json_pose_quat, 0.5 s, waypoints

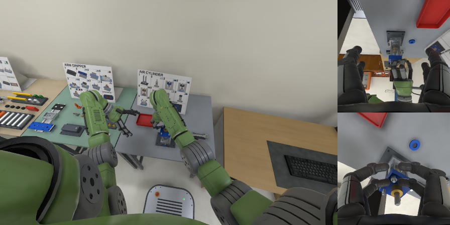R 497 116 149, 0 0 -100, 56 -83 0, 15, tips 18 -15 130, 18 16 130, -18 16 130, -18 -16 130. L 449 281 201, 0 -65 -76, 100 0 0, 126, tips 18 74 147, 18 -74 147, -18 -74 147, -18 74 147. Base. Camera 106 13 839, 58 8 -81, 14 -99 0
{"right": {"position": [0.497, 0.116, 0.149], "rotation": [0.001, 0.956, 0.293, 0.000], "gripper": 0.015, "thumb": [0.018, -0.015, 0.130], "index": [0.018, 0.016, 0.130], "middle": [-0.018, 0.016, 0.130], "ring": [-0.018, -0.016, 0.130]}, "left": {"position": [0.449, 0.281, 0.201], "rotation": [0.242, 0.665, 0.663, -0.244], "gripper": 0.126, "thumb": [0.018, 0.074, 0.147], "index": [0.018, -0.074, 0.147], "middle": [-0.018, -0.074, 0.147], "ring": [-0.018, 0.074, 0.147]}, "base": [0.000, 0.000, 0.000]}

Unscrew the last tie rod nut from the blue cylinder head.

{"right": {"position": [0.501, 0.106, 0.149], "rotation": [0.000, 0.999, 0.035, 0.003], "index": [0.018, 0.015, 0.130]}}
